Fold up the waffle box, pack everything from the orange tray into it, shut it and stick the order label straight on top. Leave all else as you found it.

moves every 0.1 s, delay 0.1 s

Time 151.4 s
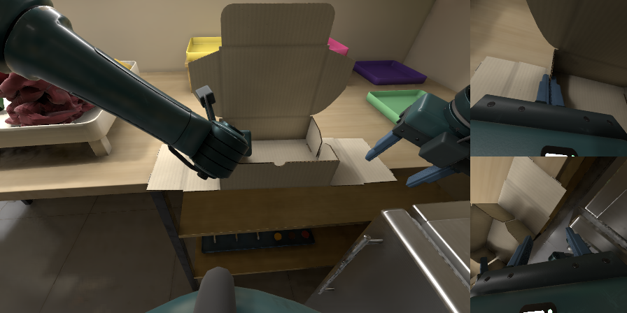C542 R570569315491593535580527447066e632538252 L491577347494557582600500507002e436499295 E496542

R516512503509489492500
R515511503508490493500
R509507502505494495500
hold
hold
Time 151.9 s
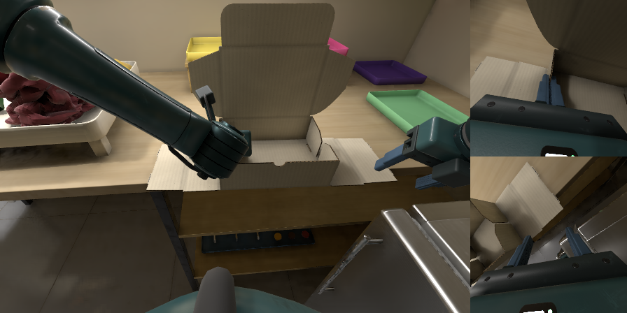C542 R575573316496590544589523461066e633541244 L491577347494557582600500507002e436499295 E496542

hold
R507505501504495497500
R513510503508490494500
R516511503509489493500e500511473 Le502501501
R516511503509489492500
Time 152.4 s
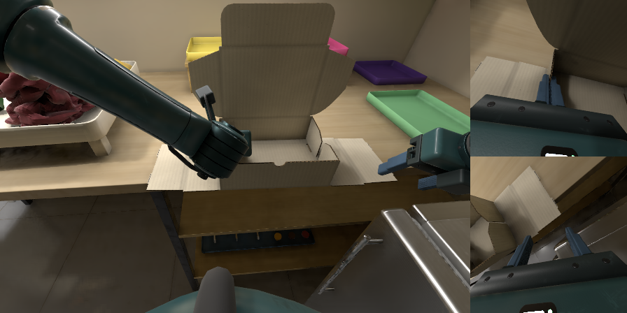C542 R579576317496586550594520472066e633543239 L491577347494557582600500507002e436499295 E496542

R516512504509489492500
R516512504509489493500
R516512504509489493500
R516512503509489492500
R515512502509489492500
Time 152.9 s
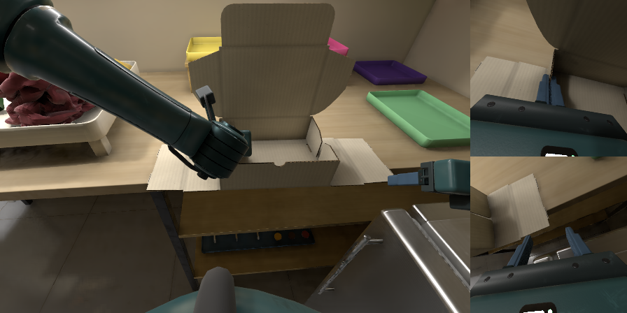C542 R589583319496576565600508497066e631547220 L491577347494557582600500507002e436498295 E496542

R514512503509490493500
R509511504506494495500e496504489
R502511505
R499511507
R499511507
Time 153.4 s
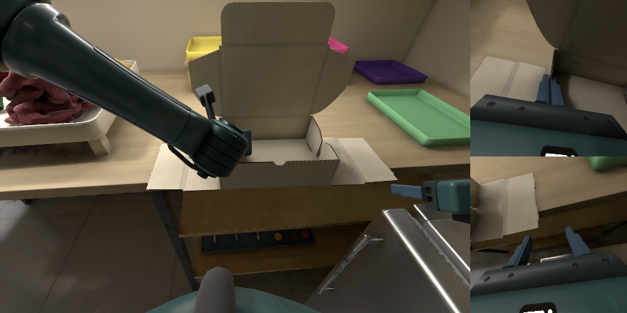C542 R592589321495570571600500508066e630548216 L491576347494557582600500507002e436498295 E496542

R500511506
R499511506
R499507508
R500503509
R499501509
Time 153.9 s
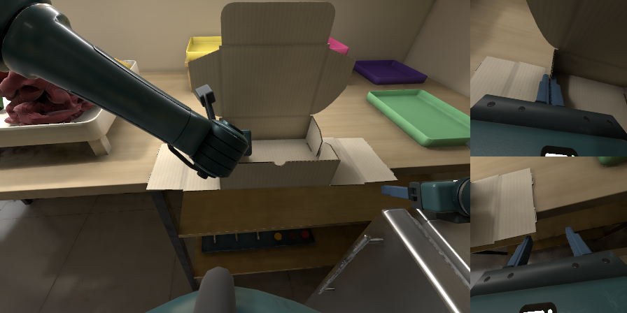C542 R592593325495570571600500507066e632547221 L491576347494557582600500507002e436498295 E496542

R499500509
R499500509
R499501509
R500501506
hold
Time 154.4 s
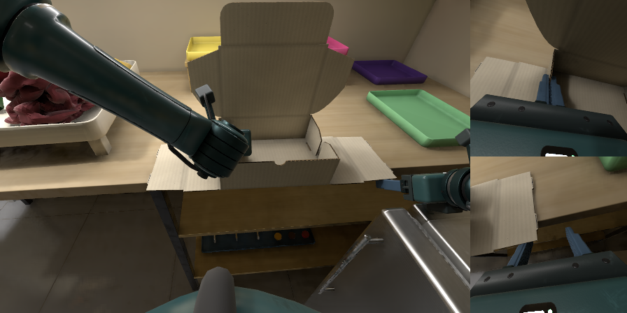C542 R592593330495571571600500507066e633546227 L491576347494557582600500508002e436498295 E496542

hold
R500500500
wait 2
R500499501
R500497501
R501494501
R501491501
R502489502
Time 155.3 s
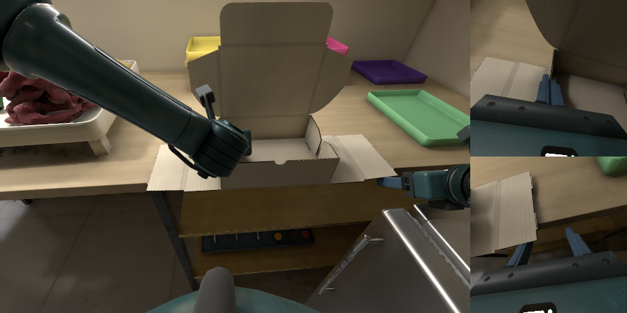C542 R592591330495570571600500507066e633546226 L491576347494557582600500508002e436498295 E496542

R502487502
R501484501
R500482500500500501500e499504500
R498482500499500503500 Le505499501
R498484501497500505500
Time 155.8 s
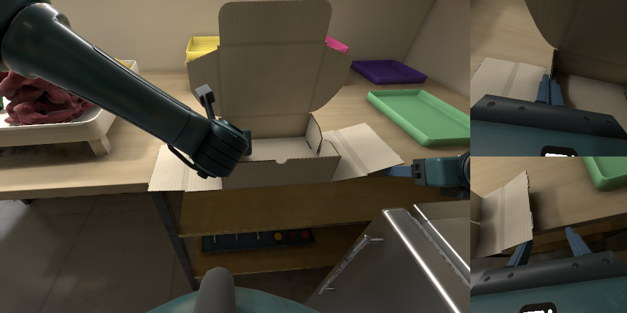C542 R592582330494571570600502507066e633547226 L491577347494557582600499508002e436498295 E496542

R497488501496500507500
R496491501496500508500
R497493501495500508500
R497493501495499508500
R496493500494499508500e501503506
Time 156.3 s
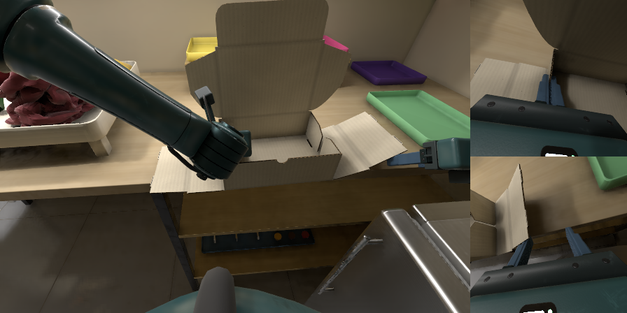C542 R590578330483575564598516507066e633546229 L491577347495557582600499508002e437498295 E496542

R495493500494499509500
R495494501494499509500
R496495501494499509500
R495495500493498509500
R494494500493497509500
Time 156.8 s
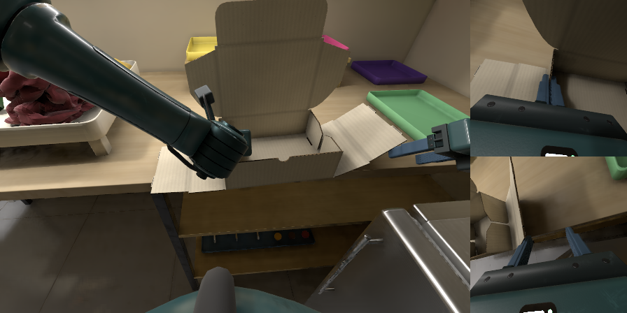C542 R588574330470578555595532507066e633546232 L491577347495557582600498508002e436498295 E496542

R493495501493498508500
R493495501493498508500
R493495501493497508500
R493495502494497508500
R492495502494497508500
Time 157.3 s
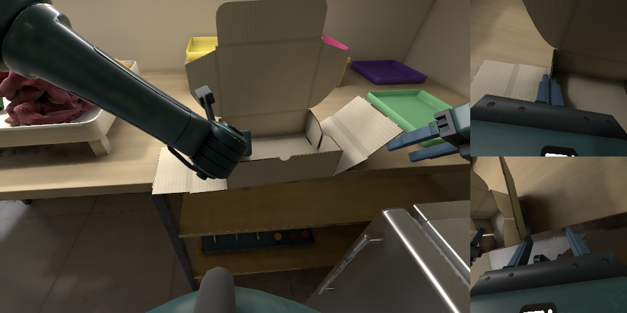C542 R584571331455579543588547506066e633544238 L491577347494557582600499508002e436498295 E496542

R492495503493496508500
R490494505492495509500
R487493508491494510500
R488494513492495508500
R490496518494496505500
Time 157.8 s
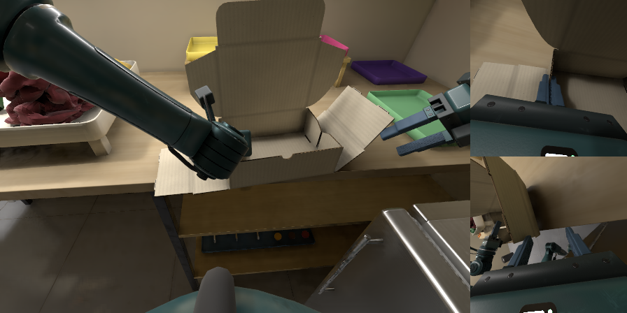C542 R579568334439575527579562506066e633541247 L491577347494556582600499508002e437498295 E496542

R491496522496497501500
R491495524498498498500
R492495524499499496500e491487527
R493495525500500494500
R494495524501501494500
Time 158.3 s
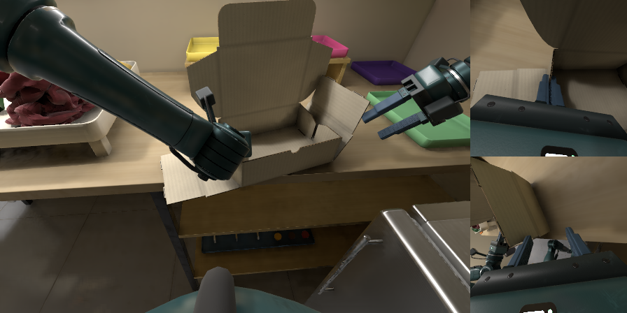C542 R574566346440577519579561506066e629536263 L491577347493556582600500508002e437499295 E496542

R494497523501501495500
R495497520501501495500
R495497516500500496500
R496497510500500497500
R497498505501500497500
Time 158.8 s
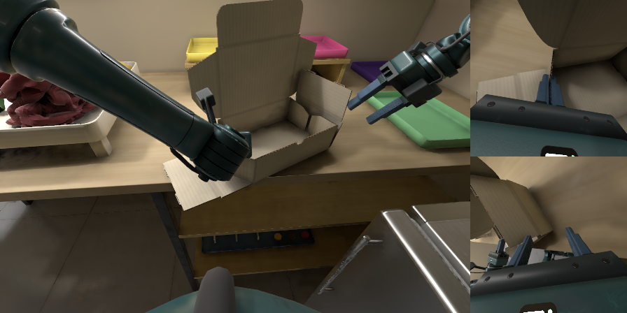C542 R571564357447583520585553506066e623531276 L491577347493556582600500509002e438498295 E496542

R499499502
hold
hold
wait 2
R498497501501498498500e498502503 Le499503498
R495495501502496496500
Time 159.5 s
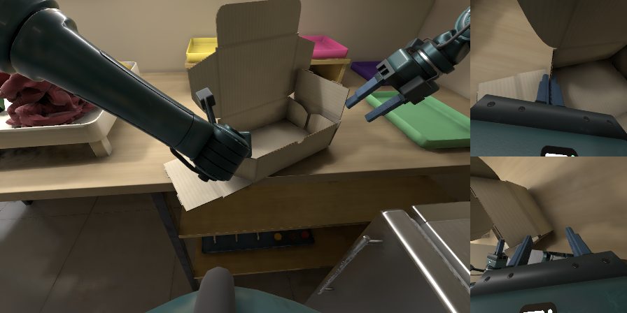C542 R571563357449584521586550508066e622531276 L491577347493556582600500509002e437498295 E496542

R494493500503495495500
R494493500504495495500
R493494500503494495500
R491494500503493495500
R490494500503493495500
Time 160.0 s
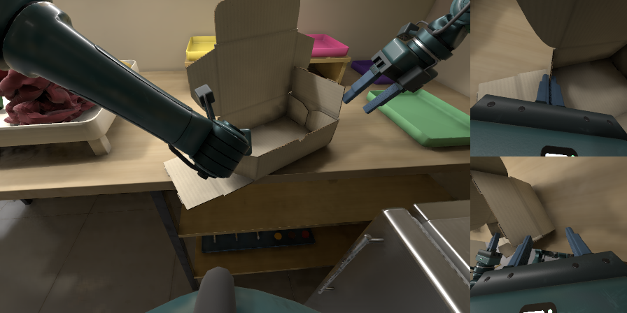C542 R567559357456587520589541520066e620528279 L491576347493556582600499509002e437498294 E496542

R491495499503493495500
R491496500504493496500
R492498500504494496500
R492498500503494497500
R492498500503494497500
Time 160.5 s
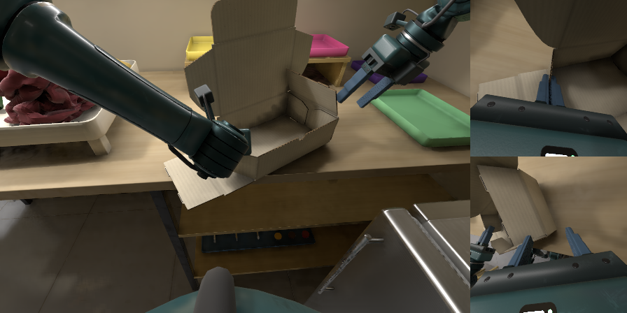C542 R563557357461590521589531534065e618526281 L491576347493556582600499509003e437498294 E496542

R492500500503494498500
R492502499502494498500
R491503499501495498500
R492503499500495499500
R495502499
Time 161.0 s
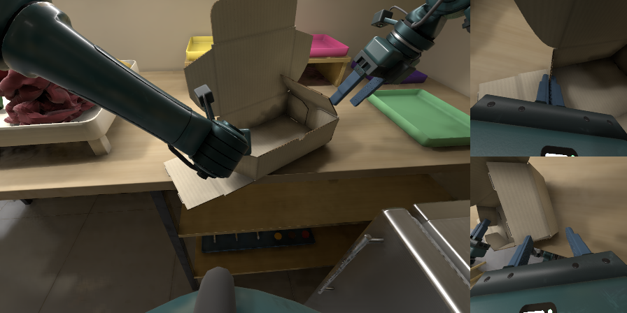C542 R560557357463591520586526543065e617526283 L491576347493556582600499509003e437498294 E496542

R497502500500499500500
hold
hold
hold
R496503500501500500500
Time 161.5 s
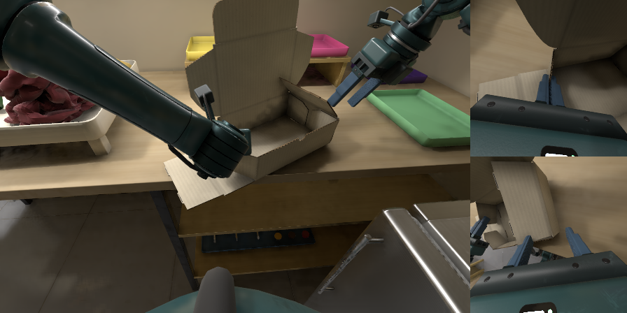C542 R559558357463591519585525545065e617526283 L491576347493556582600499509002e437498294 E496542

R493506499502500499500
R494507499502500498500
R495508499500500499500
R495508500499499500500
R495508500
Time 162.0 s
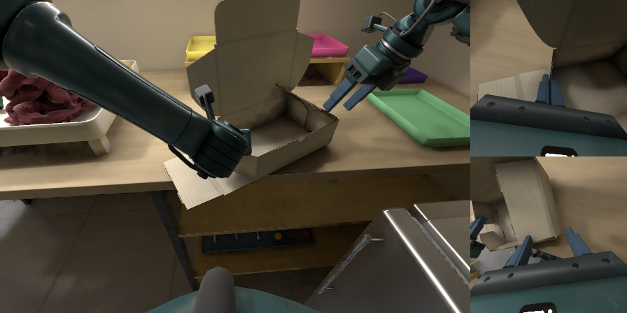C542 R557561356465591520585523547065e617526283 L491576348493556582600499509002e437498294 E496542

R496509501
R497510501500500500500
R497510501500499500500
R496509501
R495507504
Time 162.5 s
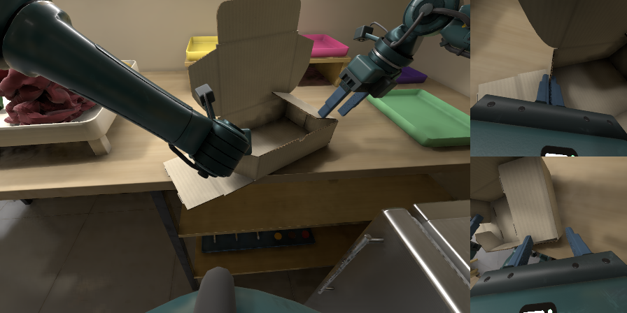C542 R555565356464591519584523549066e617528284 L491576348493557582600500509002e437497294 E496542

R494505508
R493503510501501501500e494497506
R494503510
R495502510502501501500
R495503509
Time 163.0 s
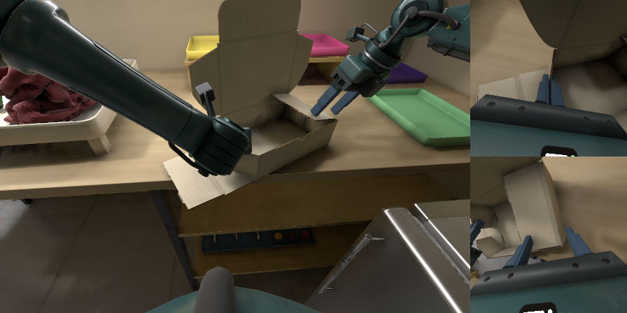C542 R552565361463591521584523549066e614527287 L491576347493557582600500508002e437497294 E496542

R497503506
R499502503 L502502501
hold
hold
R498502505501500500500
R496502508
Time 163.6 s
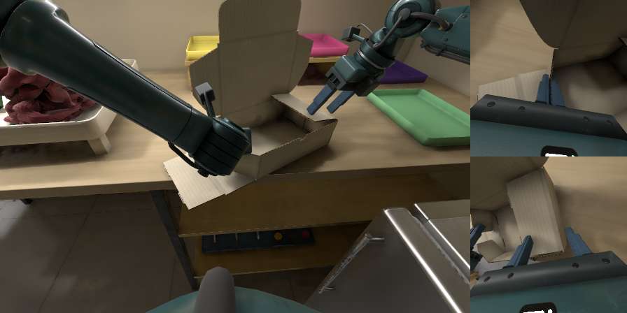C542 R551565362463590522584523549066e613527288 L491576347493557582600500508002e437497294 E496542

R495502510502500501500
R496503510
R496503510501500501500
R496502509501499501495e496508507
R496505505501499500500
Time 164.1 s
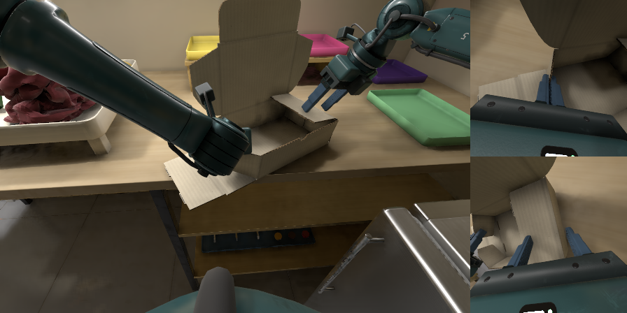C542 R549566367461589524583523550066e610529292 L491576347493557582600500508002e437497294 E496542

R498510501501500500493
R499511500
R500511500500500499496
R500510501e500509501
R501510501500500500495
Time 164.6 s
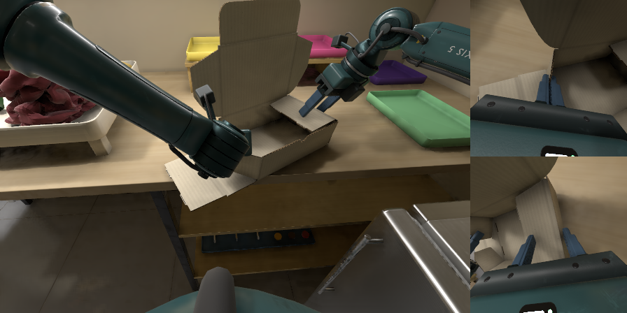C542 R548571367461589524583523551054e611531292 L491576347493557582600500508002e437498295 E496542

R501511501
R502511501500500499493e500509501
R502510502501500497500
R501510501501499496500
hold
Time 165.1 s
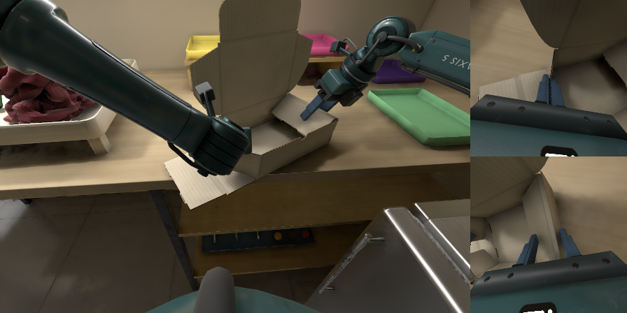C542 R548574368463589525583520551043e611534293 L491575347493557582600500508002e437497294 E496542

R501503501
hold
hold
R502504502502500498492
R504506502503500496485
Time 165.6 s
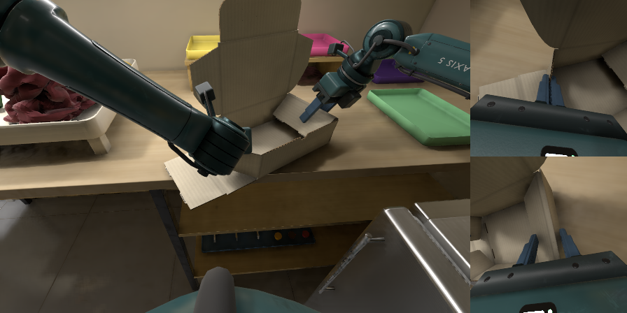C542 R549574368464590525583519552043e610534293 L491575347493557582600500508002e437497294 E496542

R505506503503500495500
R504506502502500495490
R503506502502500496500
R503505502502500496490
R504504502502500496492
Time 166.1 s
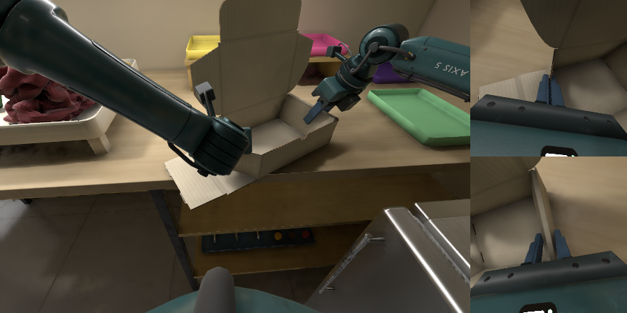C542 R550577369471591530584509553024e611534293 L491575347494557582600500508002e437497294 E496542

R504504502502500495490
R505504503502501495500
R505505503503501495490
R505506503
hold
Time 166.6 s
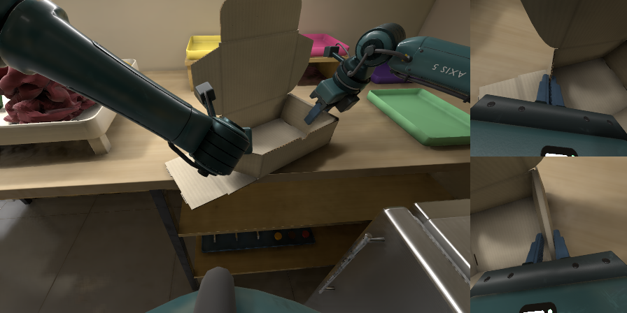C542 R551577370476591534585503553021e611534293 L491575348494557582600500508002e437497294 E496542

R505507503
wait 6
R504505502500501499500
R503503502499501500500
R503502502498501501500
R503500502
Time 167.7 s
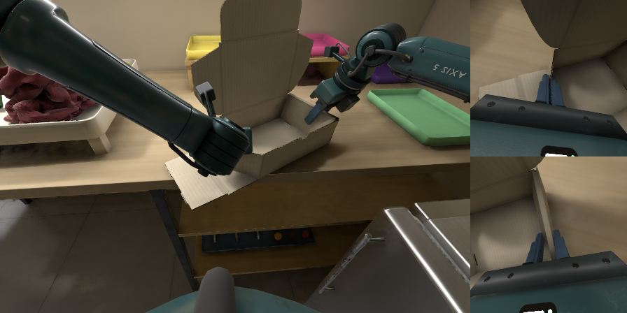C542 R551576370475591533585504553020e611534293 L491575347494557582600500508002e437497294 E496542

R503500502500500500500
R503499502
hold
R503500501500501499490
R502500501
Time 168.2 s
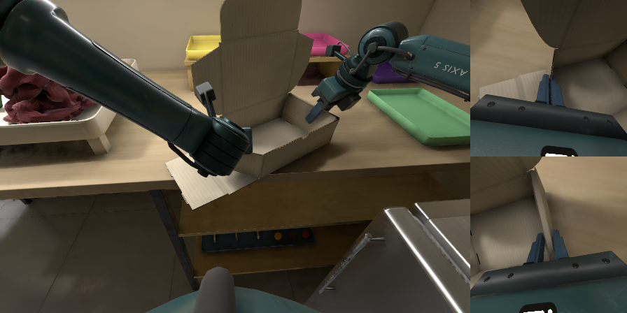C542 R551576370474591532585506553018e611534293 L491575347494556582600500507002e437497294 E496542

hold
hold
hold
hold
R500500500500500498515
R498501498500500497500
